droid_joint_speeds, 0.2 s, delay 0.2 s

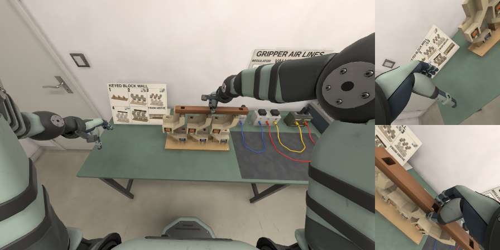R joints 151 -6 8 98 -1 -16 12, 582 -100 339, -2 11 -99, 100 3 -1, 24, tips 13 20 105, 17 56 105, 3 56 105, -11 56 102. L joints 159 -10 -49 131 -44 -4 -22, 420 335 329, 0 0 -100, -100 0 0, 79, tips 13 7 104, 17 -85 105, 3 -85 106, -11 -86 102. Torso joints 796. Base. Camera 134 3 727, 66 1 -75, 2 -100 0

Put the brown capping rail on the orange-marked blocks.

[-0.01, 0.00, 0.00, -0.01, 0.00, 0.00, 0.00, 0.88, 0.000, 0.000, 0.000, 0.000, 0.000, 0.000, 0.000, 0.000, 0.000, 0.000, 0.000, 0.000, 0.00, 0.00, 0.00, 0.00, 0.00, 0.00, 0.00, 0.02, 0.000, 0.000, 0.000, 0.000, 0.000, 0.000, 0.000, 0.000, 0.000, 0.000, 0.000, 0.000, 0.000, 0.000, 0.000, 0.00]
